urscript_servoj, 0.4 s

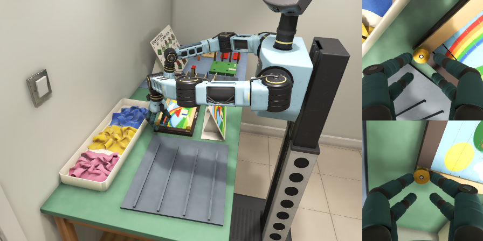R joints 74 44 -88 68 -98 73 95, 581 -302 49, 8 3 -100, -34 94 0, 22, tips 18 -20 131, 19 18 131, -19 19 131, -19 -18 131. L joints 83 3 -104 56 -87 78 -78, 527 17 49, -7 5 -100, -66 -75 0, 30, tips 18 23 131, 19 -23 131, -19 -23 131, -19 23 131. Torso joints 708. Base. Camera 181 1044 798, 19 -81 -56, -97 -24 2
servoj([1.2971, 0.7667, -1.5314, 1.1861, -1.7033, 1.2709, 1.6498]) # right
rq_move(205) # right
set_thumb([0.018, -0.020, 0.131]) # right
set_index([0.019, 0.018, 0.131]) # right
set_middle([-0.019, 0.019, 0.131]) # right
set_ring([-0.019, -0.018, 0.131]) # right
servoj([1.4414, 0.0565, -1.8178, 0.9769, -1.5162, 1.3687, -1.3610]) # left
rq_move(185) # left
set_thumb([0.018, 0.023, 0.131]) # left
set_index([0.019, -0.023, 0.131]) # left
set_middle([-0.019, -0.023, 0.131]) # left
set_ring([-0.019, 0.023, 0.131]) # left
set_torso([0.708])
set_base([0.000, 0.000, 0.0000])

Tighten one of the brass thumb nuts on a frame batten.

servoj([1.2968, 0.7684, -1.5315, 1.1895, -1.7036, 1.2705, 1.6498]) # right
rq_move(246) # right
set_thumb([0.019, -0.010, 0.128]) # right
set_index([0.019, 0.004, 0.126]) # right
set_middle([-0.019, 0.006, 0.127]) # right
set_ring([-0.019, -0.005, 0.126]) # right
servoj([1.4367, 0.0500, -1.8204, 0.9642, -1.5209, 1.3667, -1.4162]) # left
set_index([0.019, -0.024, 0.131]) # left
set_base([0.000, 0.000, 0.0003])
